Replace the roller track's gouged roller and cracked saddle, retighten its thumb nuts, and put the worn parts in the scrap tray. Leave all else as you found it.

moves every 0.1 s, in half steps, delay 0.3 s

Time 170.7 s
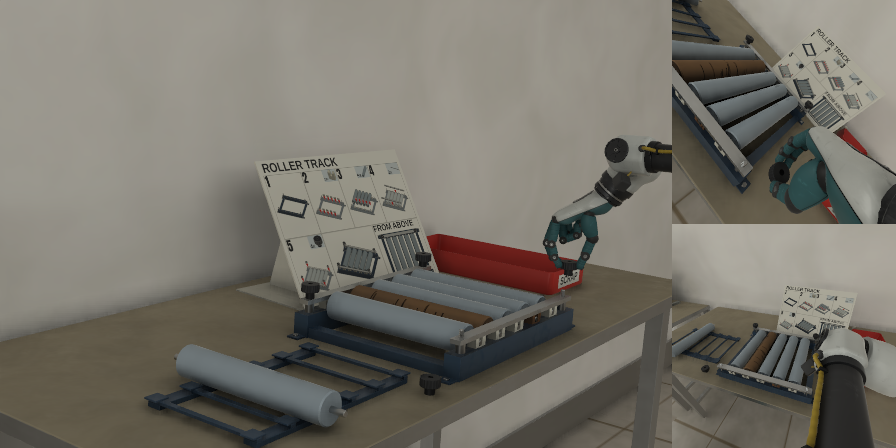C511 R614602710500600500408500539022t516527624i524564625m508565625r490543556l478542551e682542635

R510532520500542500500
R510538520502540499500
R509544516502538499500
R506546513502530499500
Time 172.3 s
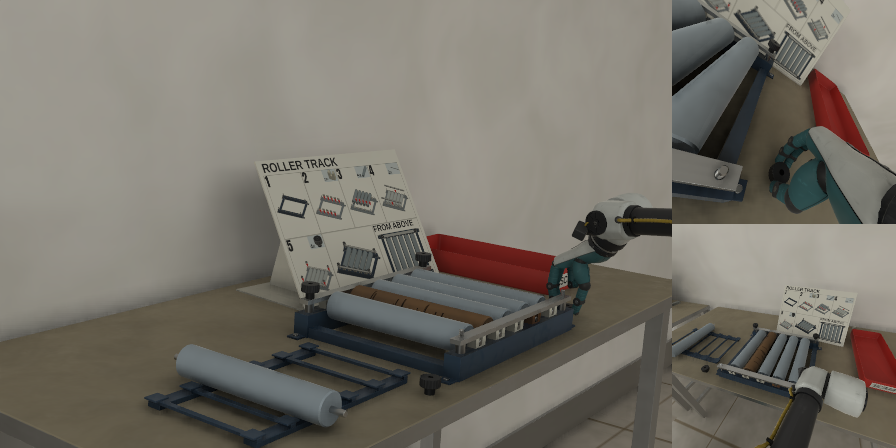C511 R618625719500600500442500581022t516527624i524564625m508565625r490543556l478542551e668562628

R501498496t501509498i499496499m499495498
Rt500499500i500501500m500501500
R499496496t499497500i500503500m501504500
R499480496t500495500i500505500m501505500r500500501
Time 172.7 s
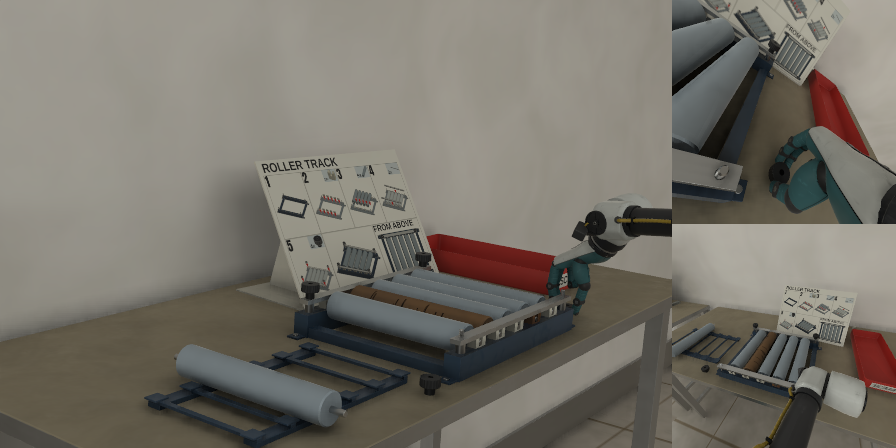C511 R618625719500600500442500581022t517527624i524564625m507565625r490543556l478542551e668562628

R499460496t499487500i500515500m500515500r500499502l500499501
R501444496t499489500i499512500m499512500r500498506l500498505
R503442495t499494500i499507500m499507500r500499504l500499504
R501444496l501499506
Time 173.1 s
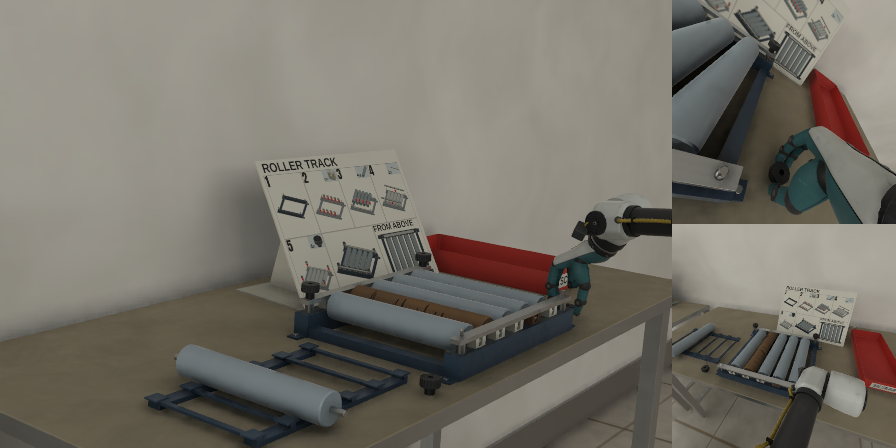C511 R618625718500600500442500582029t516523624i525568625m507568625r490543556l478542551e668561628

R501448498r500498503
R501464496t499501500r500498504l501499504
R499482496l500500502
R499494496t500501500r500500502
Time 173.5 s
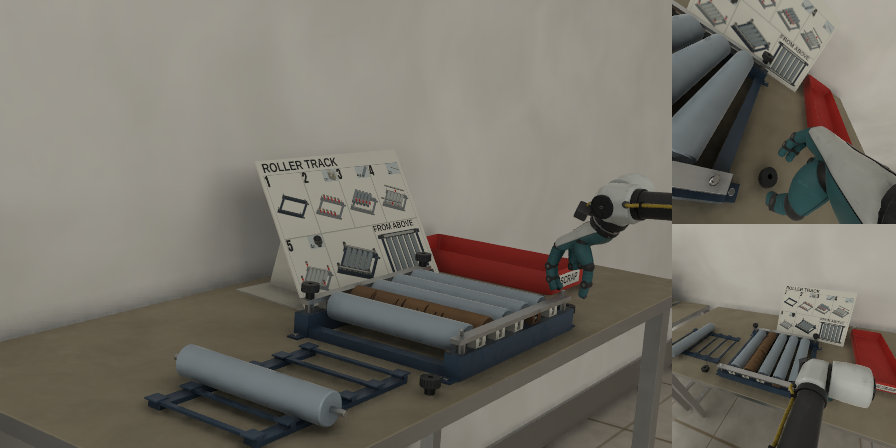C511 R618615718500600500442500581050t516514624i524579625m507579625r490541561l478540555e674557630

hold
Rr500501501
R497488495500502500500t500505500i500495500m500495500r500501501
R489472490500504500500
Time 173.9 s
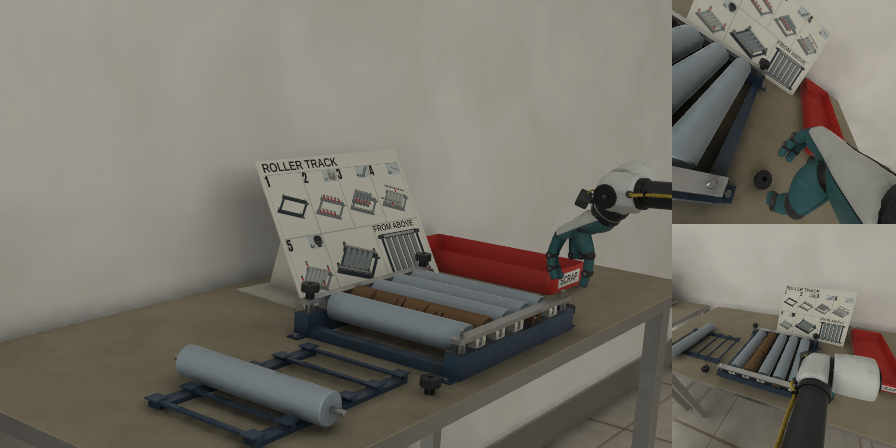C511 R618611718500600500442500581049t515515624i524579625m507579625r490539565l479539559e676554631

R476454481500508500500t500505500i500495500m500495500
R461440471500510500500t500505499m500497499
R449440458502508499500t501516497i499492499m500492498r500500498l500500498
R444450445502502501500t500504499i500497499m500497499r500500499l501500500
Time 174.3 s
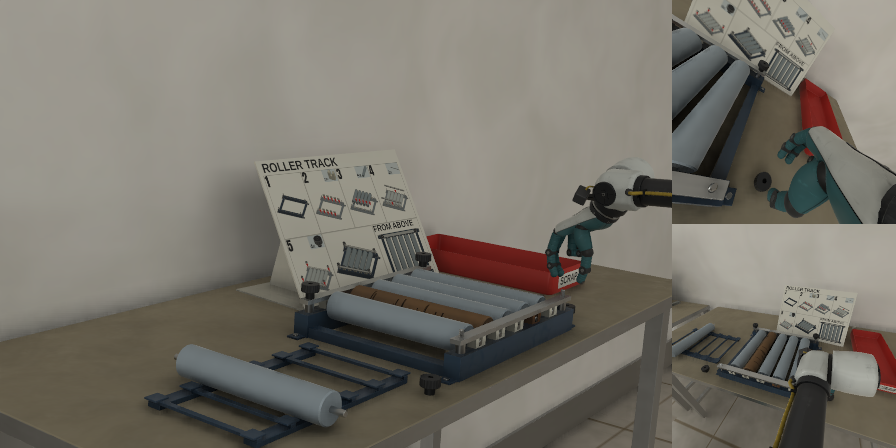C511 R616608718500600500443500582041t515519624i524575626m507575625r490540566l479539559e677554631

R441466433502498501500t500496501i500501500m500501501r500500501l500500501
R439474427502496501500
R436478424502494501500r500500501
R436480424503494503500
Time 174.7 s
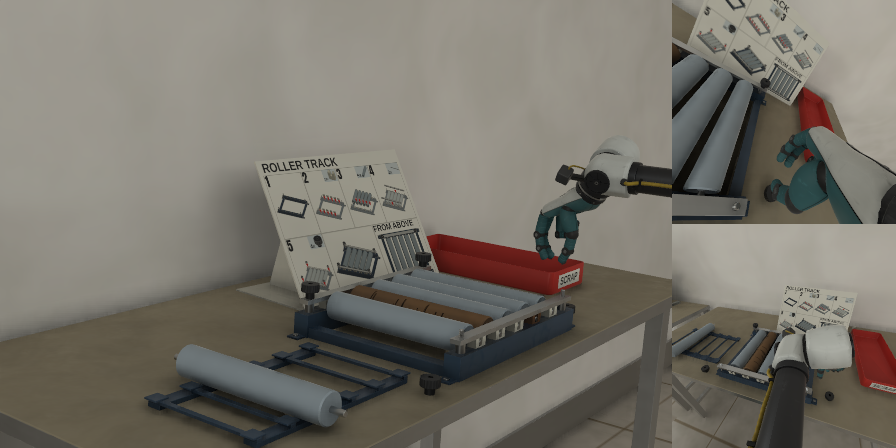C511 R607599710499600501447499585026t516528623i523569625m507569624r490540565l479539559e678553632

R439484421503494503500
R443490420505492505500
R451498418508488506500
R462510413513482511500
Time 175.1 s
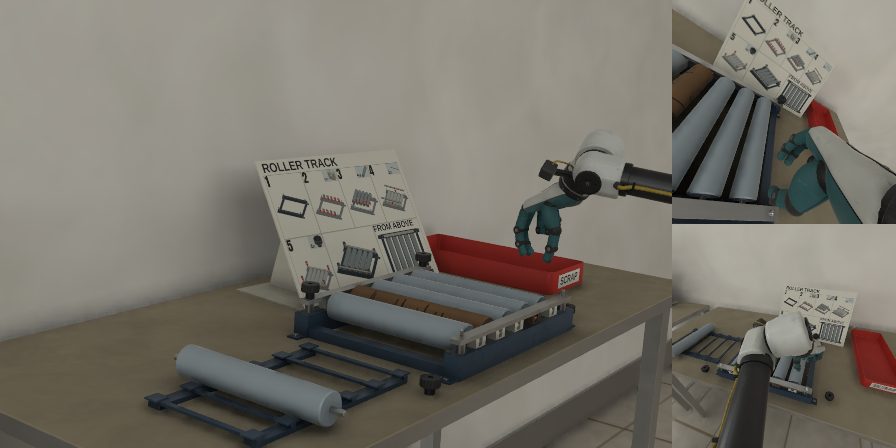C511 R595595696498600503444496583036t515521624i523573625m507572625r490540566l478539560e677557629

R471518406517478516500
R474524403517476518500
R474526401517476518500
R476528401517476518500
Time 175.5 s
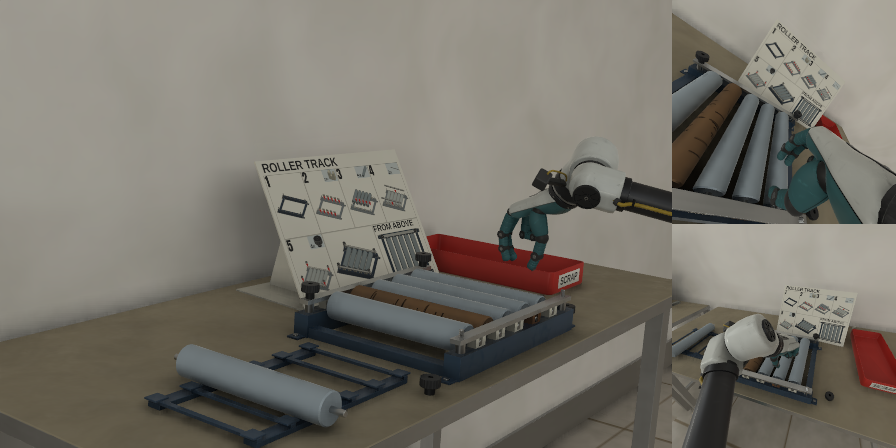C511 R586596681492599510437487577036t515521624i523573625m507572625r490540566l478539560e676566623

R479524413517480516500
R484518432512484513500
R488512456508488508500
R494506479
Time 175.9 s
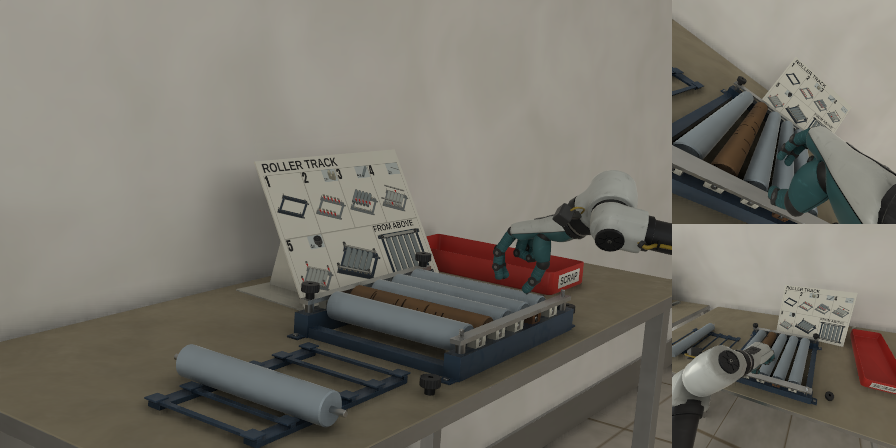C511 R581601662478596519429471564036t515521624i523573625m507572625r490540566l478539560e683575612

hold
R498498499
hold
hold
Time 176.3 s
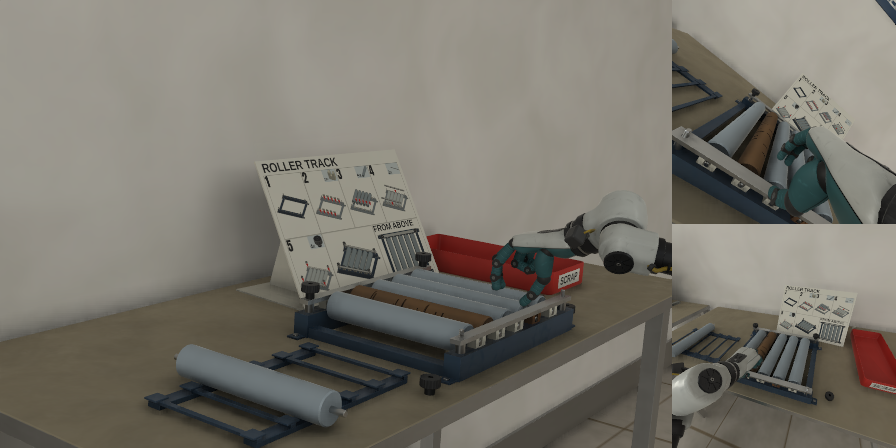C511 R579603655472593523426464557036t515521624i523573625m507572625r490540566l478539560e685581603

hold
hold
hold
R498500499
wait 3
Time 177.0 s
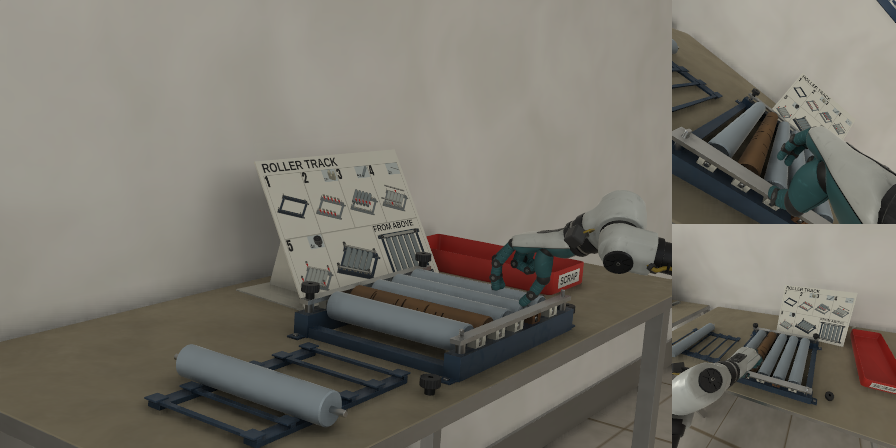C511 R579603655472593522426464558036t515521624i523573625m507572625r490540566l478539560e684581603

R498504499
R498512499501500502500
R498524499
R498530499
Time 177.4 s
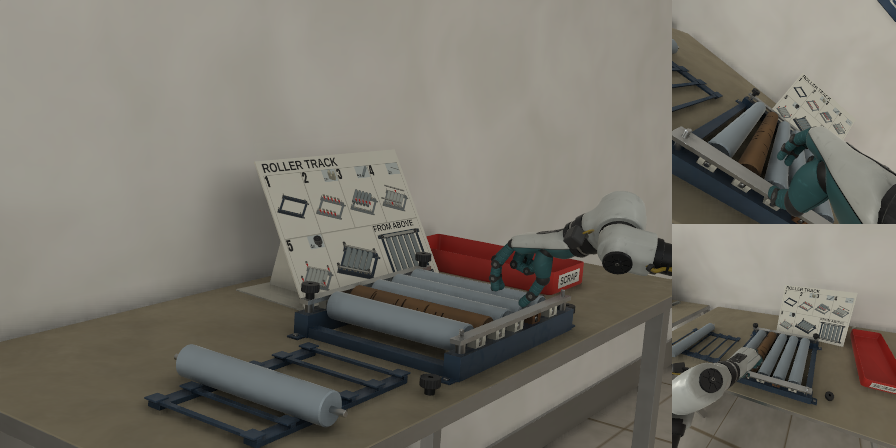C511 R579603655472593522426464558036t515521624i523573625m507572625r490540566l478539560e684581603

R496536499
R496534501502500501500
R498530501
R499522498
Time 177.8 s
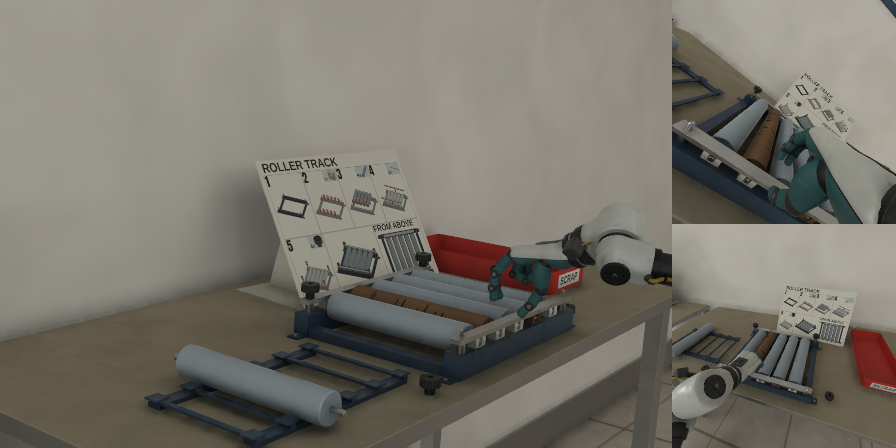C511 R578609655471593522427464558036t515521624i523573625m507572625r490540566l478539560e683583600

hold
hold
R498498499
hold
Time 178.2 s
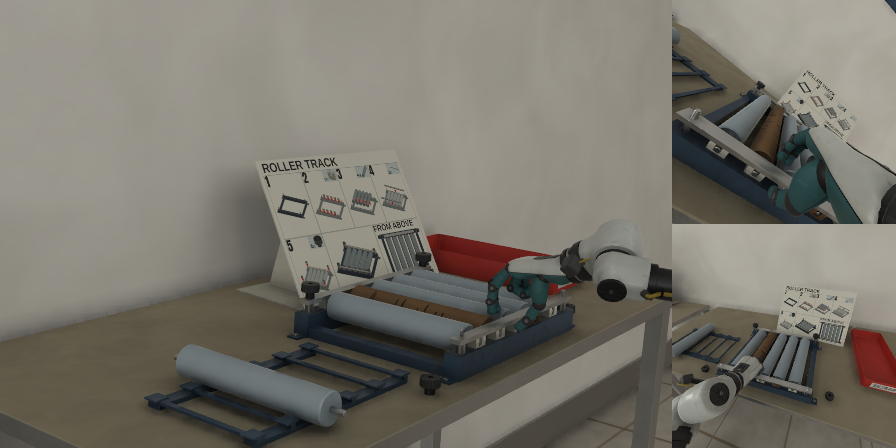C511 R578614656471593523427463557036t515521624i523573625m507572625r490540566l478539560e682585596

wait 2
Rt500506500i500495500m500495500
hold
Rt500506500i500495500m500494500
Rt500505500i500495500m500494500
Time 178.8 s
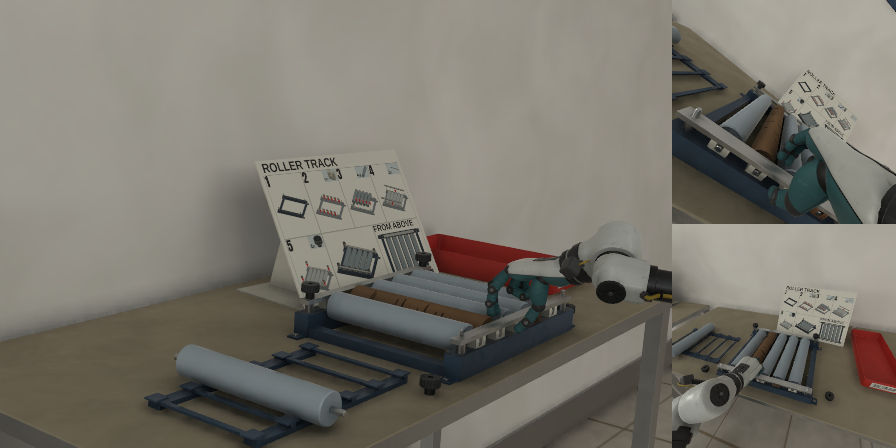C511 R578614656471593523427463557036t515521624i523573625m507572625r490540566l478539560e682586596

Rt500504500i500495500m500495500
Rt500504500i500495500m500494500
Rt500499500i500495500m500494500
Ri500495500m500499500
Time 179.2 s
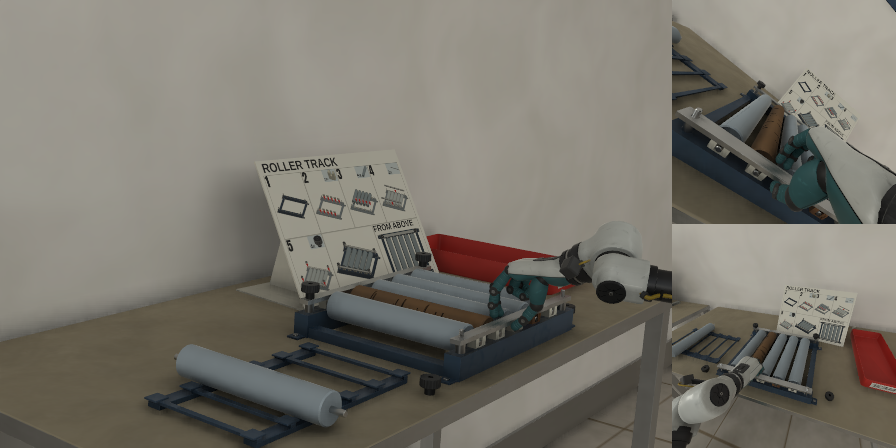C511 R578614656471593523427463557022t515528625i523566625m507564626r490540566l478539560e682586596

Ri500494500
Rt500510498i500497499m499495498l501500499
Rt502524492i499492496m499488495r500500497l501500498
Rt504535486i497486494m499483492l501500497
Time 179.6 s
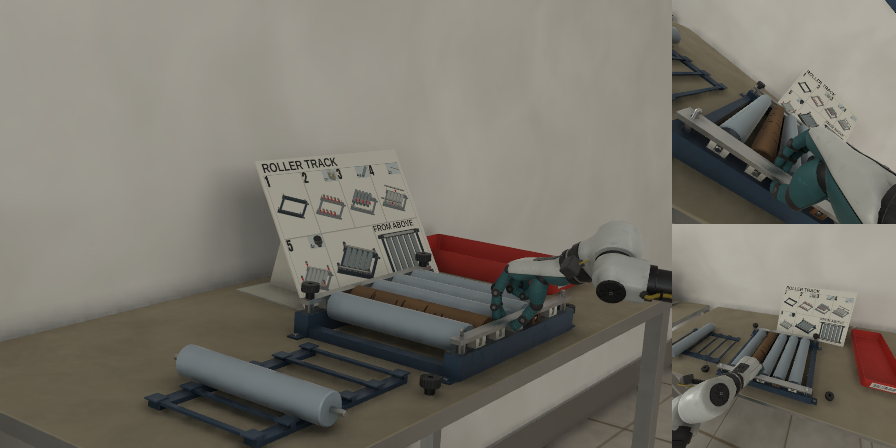C511 R578614656471593523427463557018t515527625i524561626m507561626r490540566l478539560e682586596

Rt504536484i497484493m499483491r500500497
Rt502523491i498492497m499489495
R498500501t501506498i500498499m500496498r500500501l500500501
R498498501t500497500i501502500m500500499
Rt500495500i501504500m500503499
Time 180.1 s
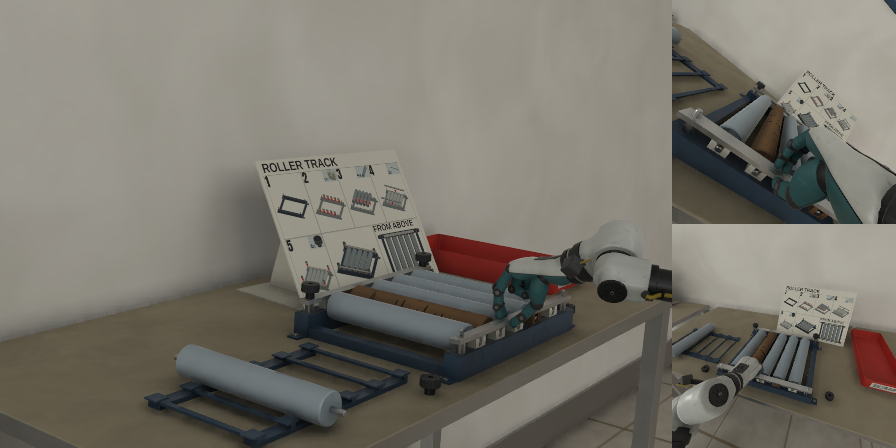C511 R578614655471593523427462557009t515533624i523557624m506559625r490540563l479539557e682585596

R498494501t500494501i501506501m500505500
R498480499498500499500t500485501i501518501m500517501r500500501l500500501
R498466499497500495500t500489501i500517501m500514501
R496462501490500486500t500493500i500511500r500500501l500500501
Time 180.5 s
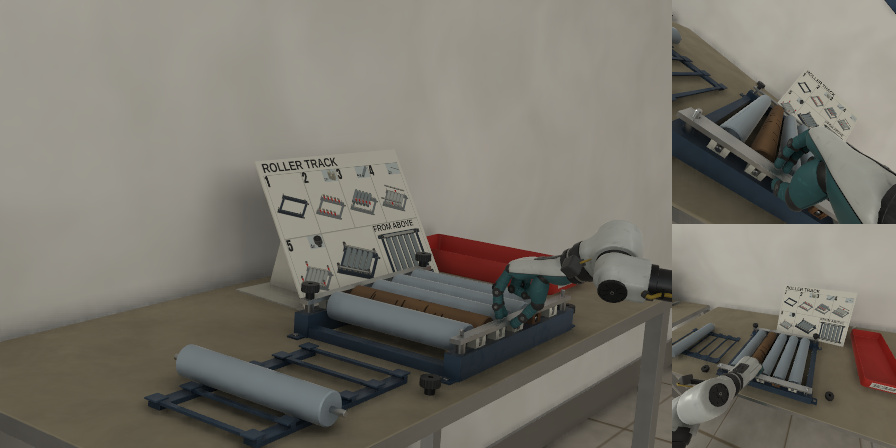C511 R578614656471593523427463557014t515530624i524558624m506560624r490540564l479539558e682585596

R495468503484500477500i499502500r500500501
R493474504478500473500
R492478502478500471500
R494480502478500471500
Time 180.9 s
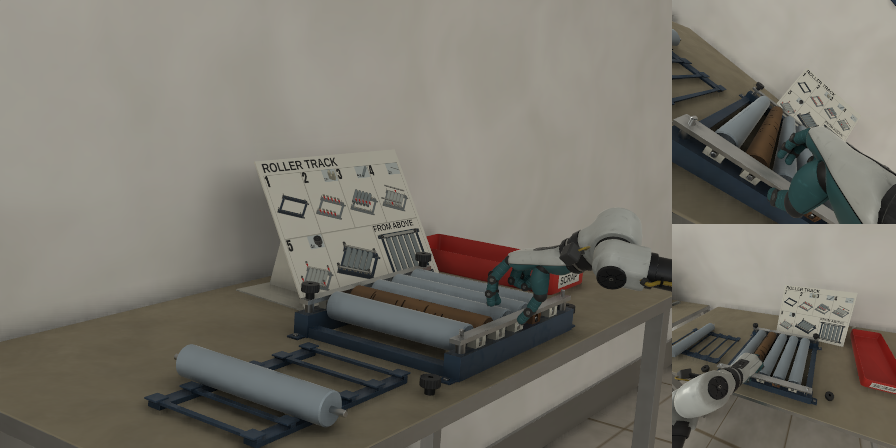C511 R578610656474594521426467558042t515518625i524576625m506575626r490540565l479539559e681584600

R494482502478500473500
R496486501485500481500
hold
hold
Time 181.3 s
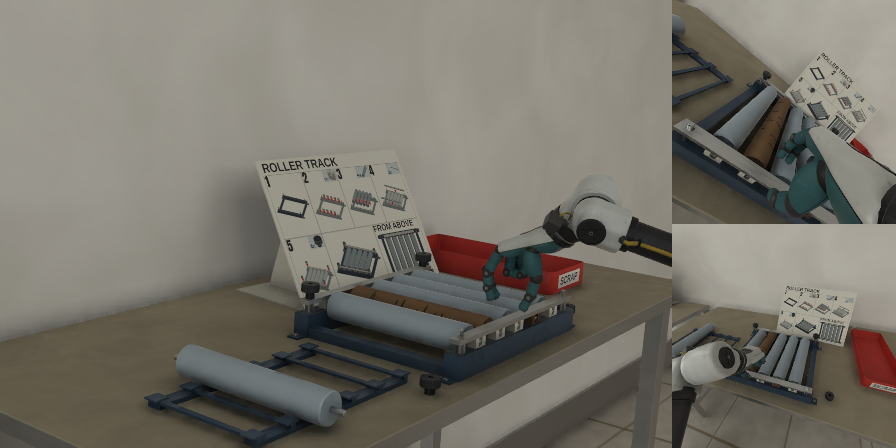C511 R578606656492599506422490562042t515518624i523575625m506576626r490540566l479539559e672582607

hold
hold
hold
Rt500499500i500502500m500499499
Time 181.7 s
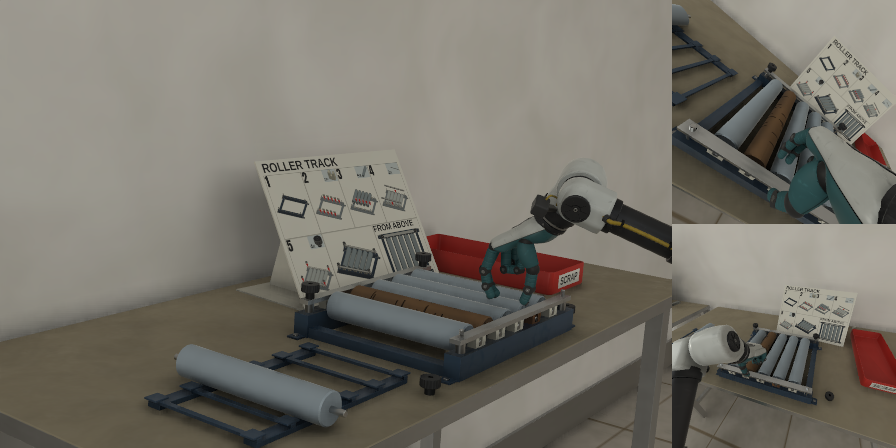C511 R578605656500600500421500562042t515518624i523575625m506576626r490540566l479539559e666581609

Rt500493501i499509502m500490495
Rt500482501i496520501m499477480
Rt500475500i494525499m500471462
Rt500477498i494520497m501480457
Ri495510497m501491475
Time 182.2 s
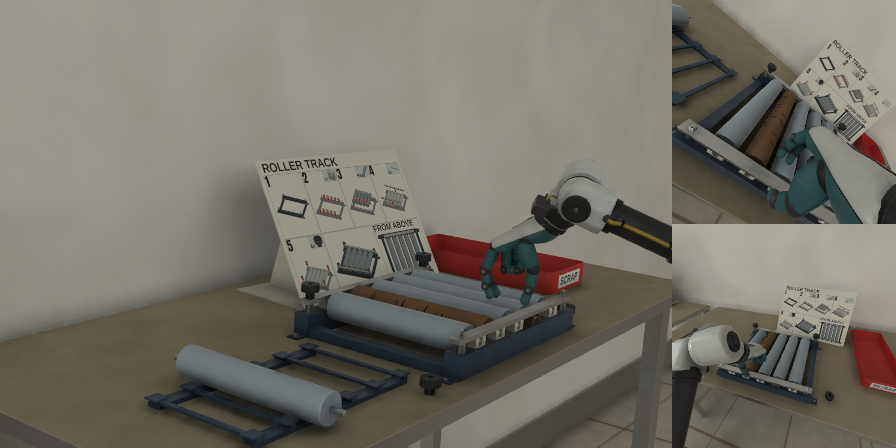C511 R578605656500600500421500562044t515516625i523579626m506573624r490540566l479539559e666581609

Rm500499489
Rm500500496
hold
Rt500508502i500493502
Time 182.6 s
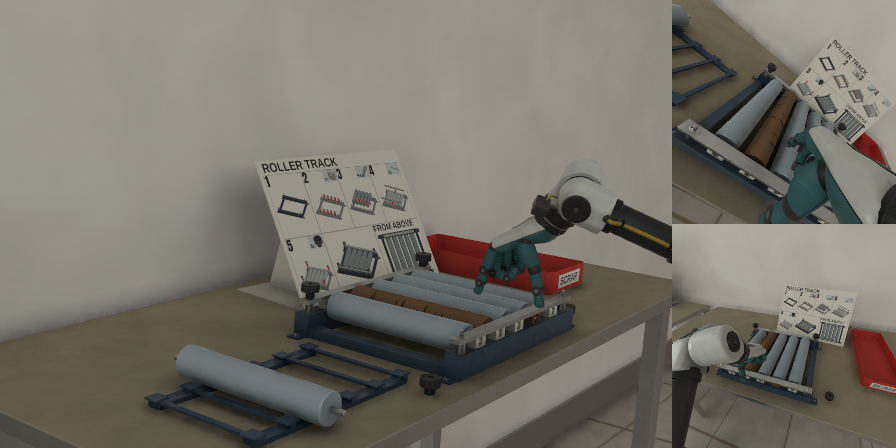C511 R578605656500600500421500562069t515490623i516605624m506543579r490540566l479539559e666581609

R501502498t500518502i500483502m500500499
R501506498i500484501
R501510498t500512500i500489500
R499510496t500510500i500490500
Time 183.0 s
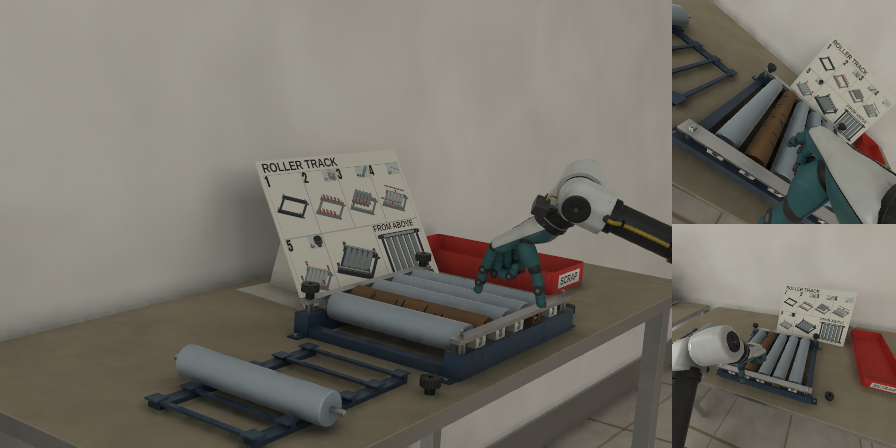C511 R578605656500600500421500562069t515489623i515604624m506543575r490540566l479539559e666581609

R499510496t500512500i500488500
R499510498t500511500i500489500
Rt500510500i500495500
Rt500502500i500495500
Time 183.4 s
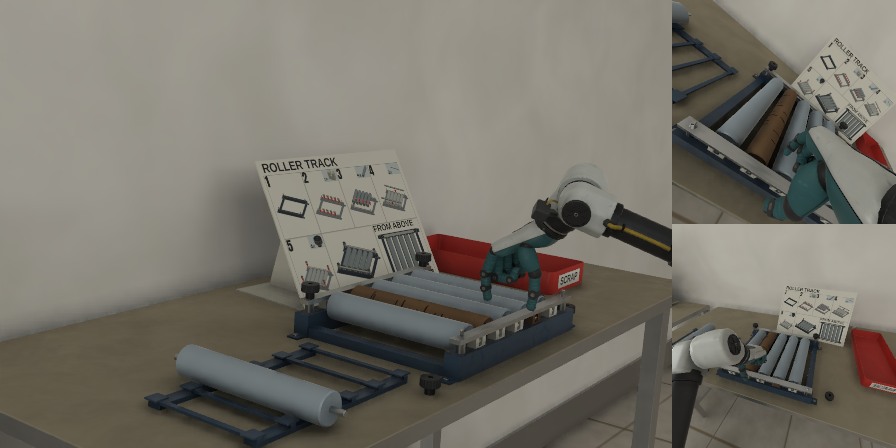C511 R578607656500600500421500562041t515508625i515585626m506543574r490540566l479539559e667581608

Rt500502500
Rt500502499i500496499
Rt501514497i502486497m500500498r500500498l500500499
Rt500505499i500494499m500501500r500501500l500499500
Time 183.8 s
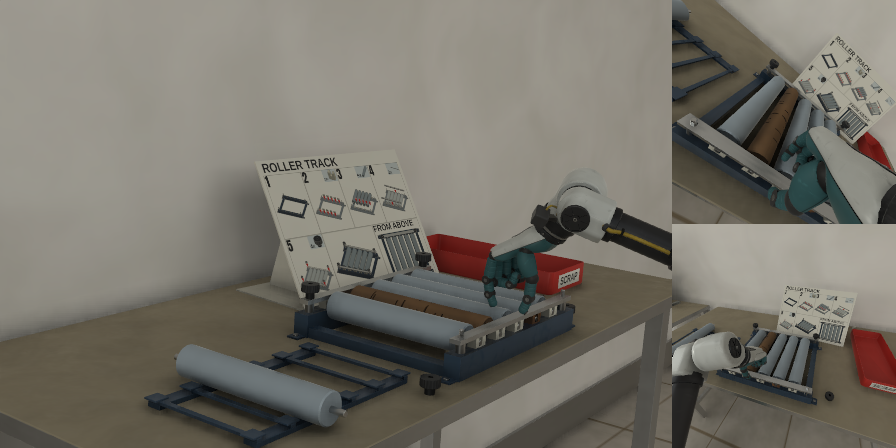C511 R578609656500600500421500562024t515520625i515575626m506543574r490540566l479539559e667582607

Rt501511498i501489498m500500498r500501498l500500499
R499500498t500494501i499507501m500500501r500500501l500500501
R499506498t499494501
R499516498i499509502
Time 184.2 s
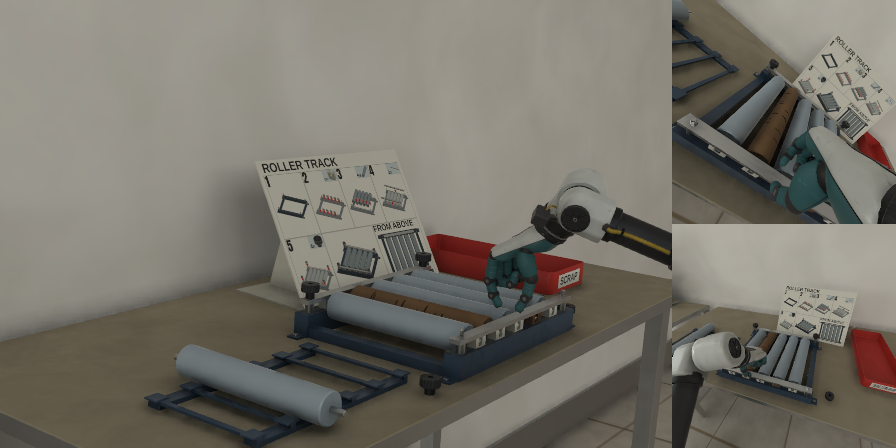C511 R578609656500600500421500562010t516528623i516564624m506543573r490540565l478539559e667582607

R499524498m500500501
R499526498
R499522498
R499514498
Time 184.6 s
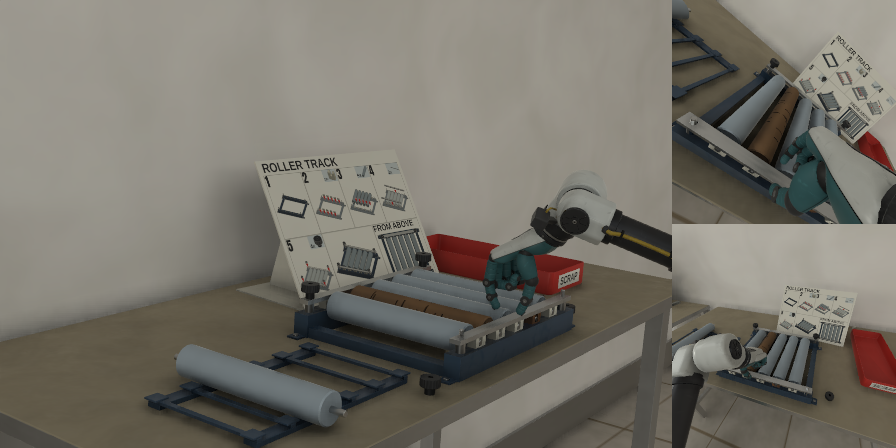C511 R578610656500600500421500562018t515523624i515571625m506543574r490540566l478539559e666582607

hold
hold
hold
hold
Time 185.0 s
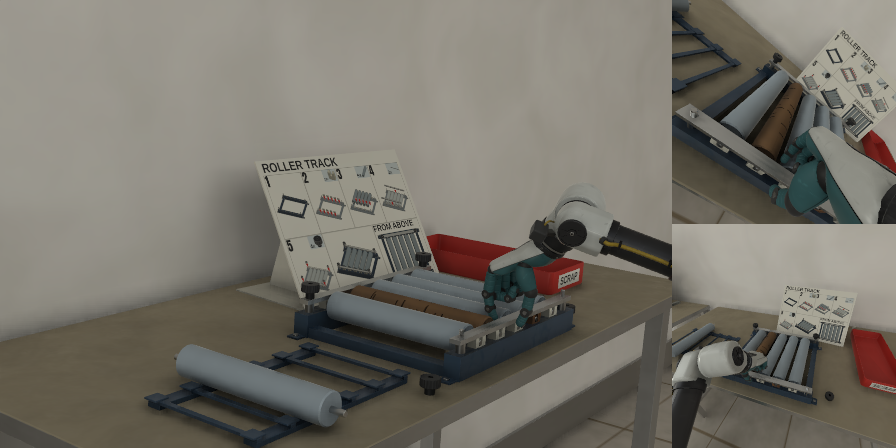C511 R578615656500600500421500562020t515522624i515572626m506543574r490540566l478539560e666584605

Rt500505500i500494499
hold
Ri500494500
Rt500504500i500496500
Ri500496500
Rt500503500i500495500
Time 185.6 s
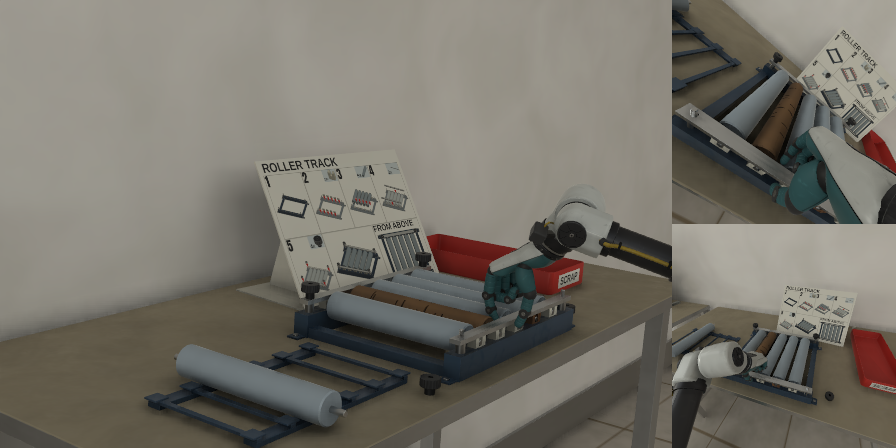C511 R578615656500600500421500562015t515526624i515568625m506543574r490540566l478539560e666584604

Rt500503500
Rt500503500i500501500
R501498498t501505499i501493498
Rt502522492i504475490m500500497r500500498l501500498
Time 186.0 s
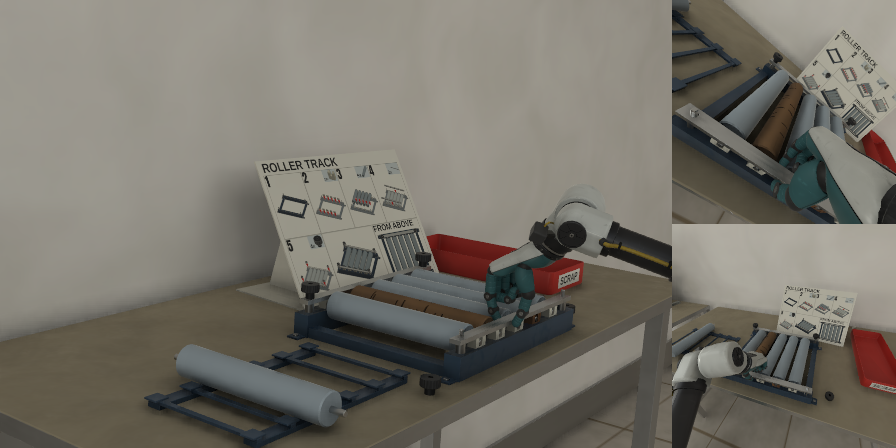C511 R578615656500600500421500562009t515530624i515564625m506543574r490540566l478539560e666584604

Rt505537482i508461479r500500497
Rt506543475i510458473m500500497l501500497
Rt506543475i510458473m500500497r500500497
Rm500500497r500500497l501500498
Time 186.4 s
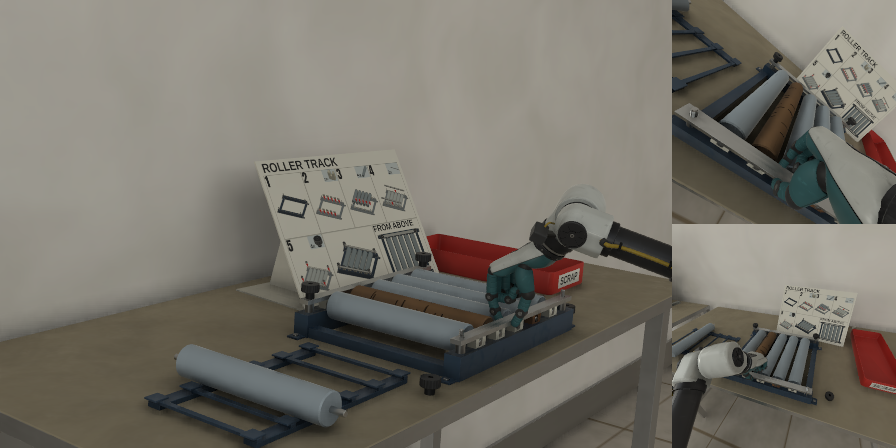C511 R578615656500600500421500562005t515532624i515561625m506543573r490540565l479539559e666584604

Rt506541476i510456472m500500497r500500497l500500498
Rt506540477m500500497r500500497l500500498
R498496499
R498494499m500500497r500501497l500501498
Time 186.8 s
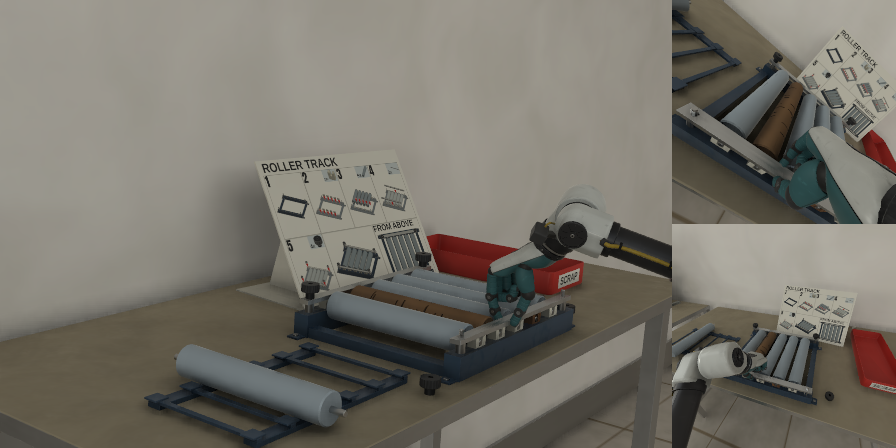C511 R578615656500600500421500562003t515534623i515562625m506544569r490540561l479539556e666584604

R498490499
R498488499m500500497l500501498
R498486499m500501498r499501499
R498484499
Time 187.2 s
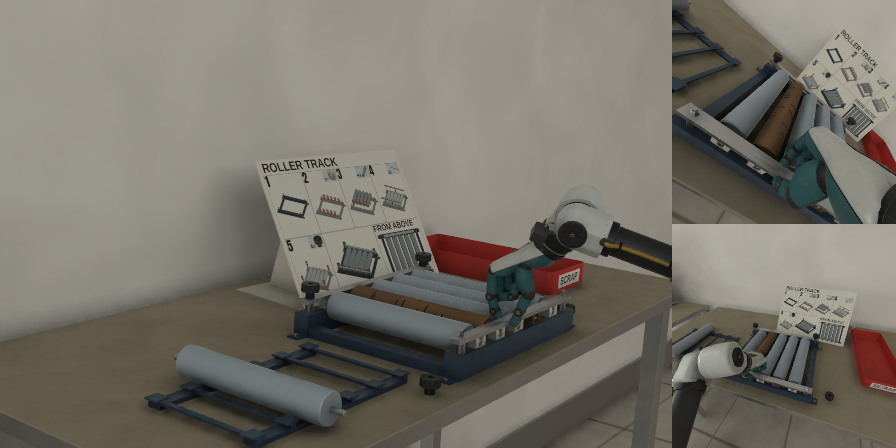C511 R578615656500600500421500562003t515534623i515562625m506544566r491540558l479540553e666584604

hold
Rm500501499r500501499l500501499
hold
hold
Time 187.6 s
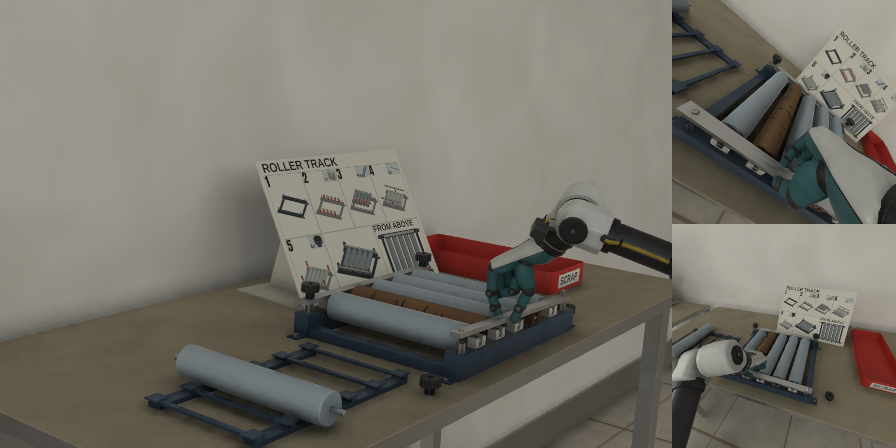C511 R578613656500600500421500562004t515534623i515562625m506545563r490541557l478541552e666583605

R498494499
R499492498
R499490498
R499490498
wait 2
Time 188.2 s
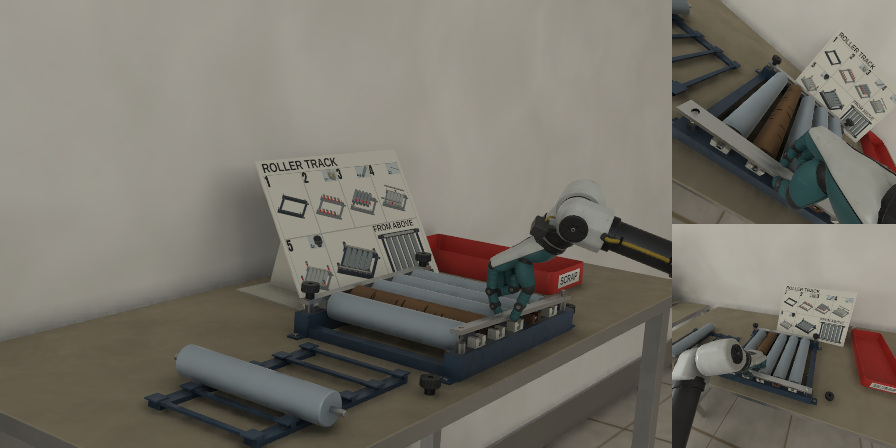C511 R578613656500600500421500562004t515534623i515562625m507546563r490542556l478542551e666583605

R499496498
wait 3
R499494498
R499492498
R501490496500498500500
R505492495500496500500
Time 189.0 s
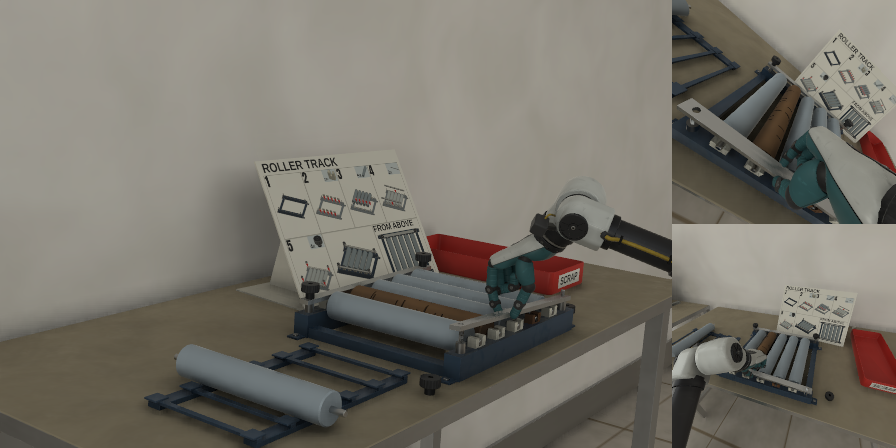C511 R578612656500600500421500562004t515535623i515562625m507546563r490542556l478542551e666583606

R506494492500494500500
R508496492
R506496492502496499500
R506498492502496499500t505539478i510455471r500501500
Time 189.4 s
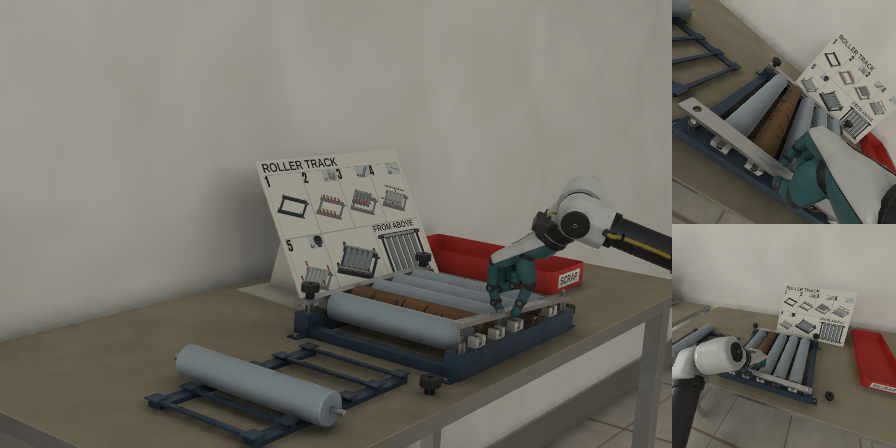C511 R578611656500600500420500561004t515535623i515562625m507546563r490542556l478542551e667582606

R503500495
hold
hold
hold
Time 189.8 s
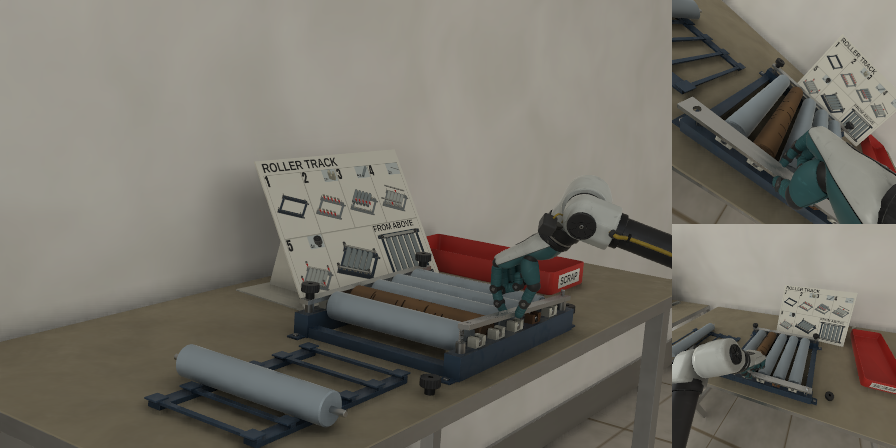C511 R580611655500600500419500558004t515534623i515562625m507546563r490543556l478542551e670582607

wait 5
R501496496500498500500
R503496495
R503498495
R501502498
R499506498
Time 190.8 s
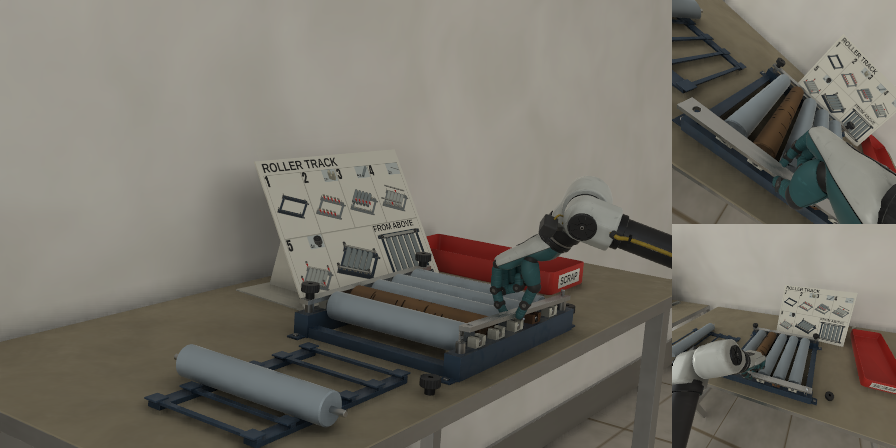C511 R580612655500600500419500558004t515534623i515562625m507546563r490543556l478542551e670582607

R499508498
R499508498
R499506498
R499504498
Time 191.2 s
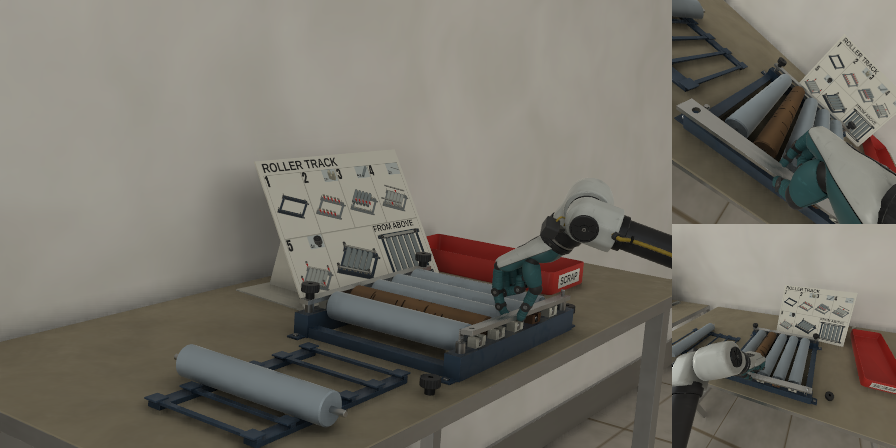C511 R580613655500600500418500558004t515535623i515562625m507546563r490543556l478542551e671582607

hold
R499498498
hold
hold
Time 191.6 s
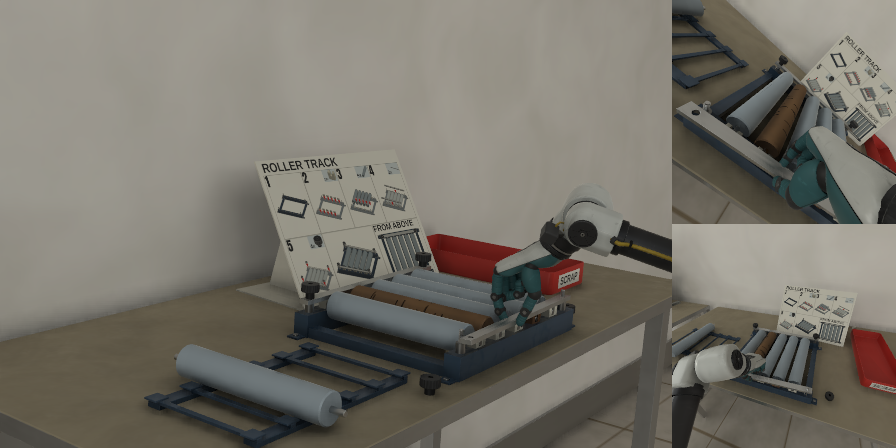C511 R580615655500600500418500558004t515535623i515562625m507546563r490543556l478542551e670583606

hold
R499498498
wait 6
R499498498
hold
hold
Rt502521491i505474489
Rt500499500i500499500
Rt500498500i500503500
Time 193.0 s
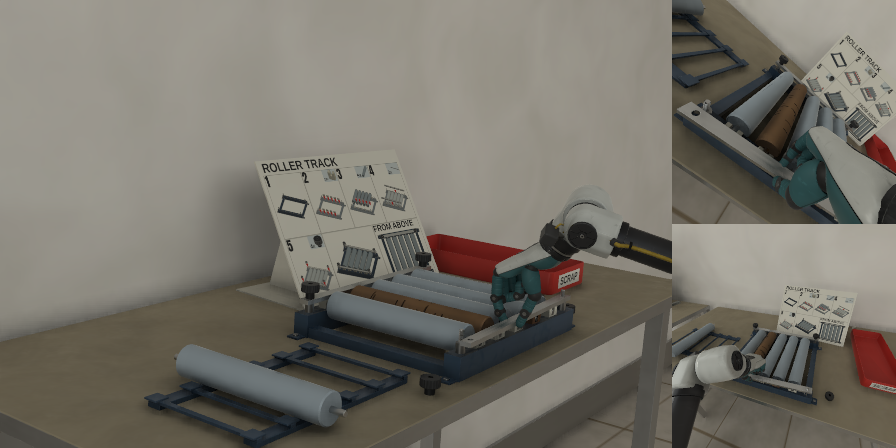C511 R580615655500600500418500558004t515535623i515562625m507546563r490543556l478542551e670583605

R499498498t500497500i500505500
Rt500493500i500508500m500500502r500499502l500499501
Rt500492500m500498506r500500504l501497503
Rt500494501i500502500m500499506r500499503l501498505
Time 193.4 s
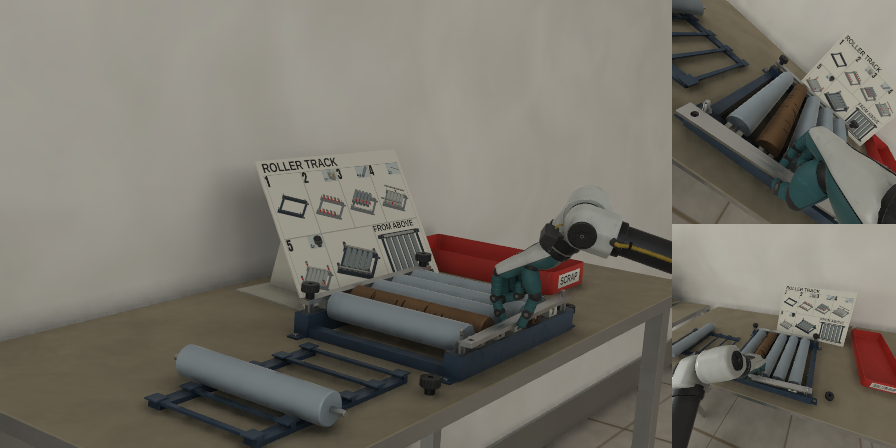C511 R580615655500600500418500558009t515531624i515564625m507546563r490543556l478542551e670583605

Rt500498501m500500506r500498506
Rm500500506r500498505l500500502
Rm500500502r500499505l500501503
R499490498m500500502r500500502
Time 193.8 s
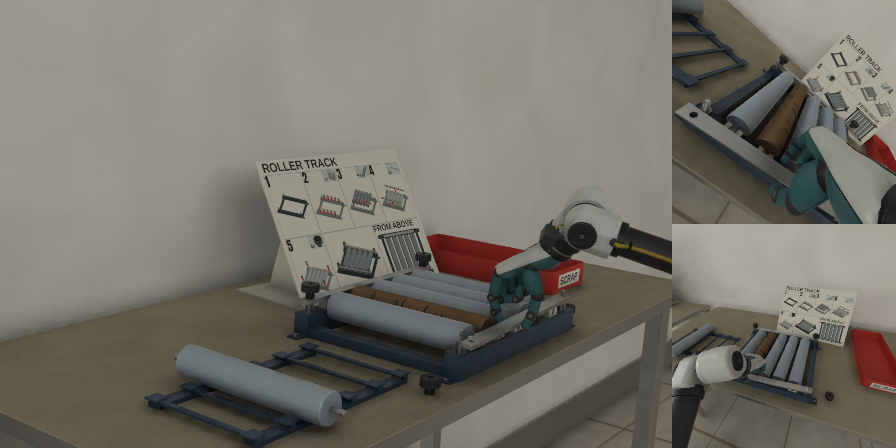C511 R580615655500600500418500558018t515523624i515570625m507544568r490542560l479539555e670583605

R499478498m500500502r500500502l500500502
R500466500l500500501
R499458498
R499460498l500500501
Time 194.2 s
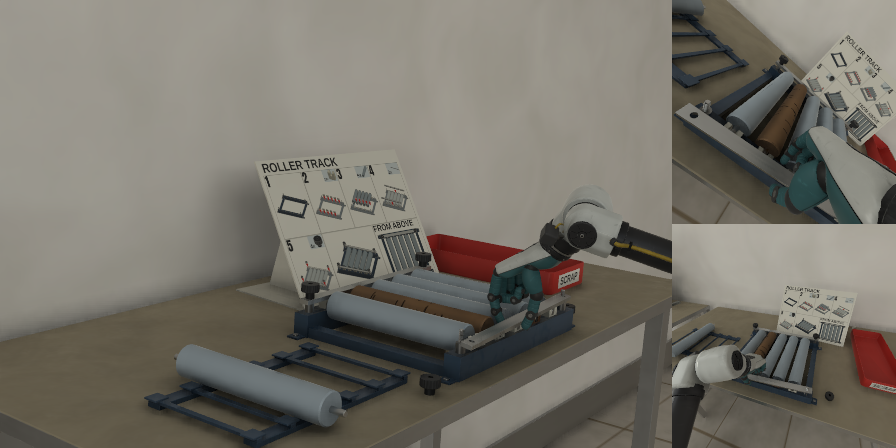C511 R580615655500600500418500558018t515524624i515570625m507544572r490540565l479540558e670583606

R498466499
R499478498
hold
hold
